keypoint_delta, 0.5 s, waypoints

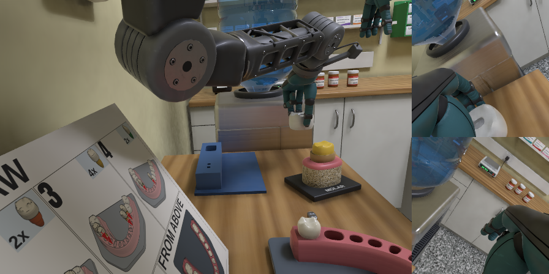R 451 -21 771, 0 100 0, 7 0 100, 96, tips 15 -12 123, 21 106 124, 4 106 125, -13 107 122. L 231 178 685, 0 100 1, 9 1 -100, 47, tips 15 -15 124, 24 -76 125, 6 -76 125, -10 -43 56. Base. Camera 323, -2 29 96, 100 8 0

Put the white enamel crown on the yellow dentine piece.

R500500500 L513489428508499515490500482t500489499i499504500m500505499r500500500
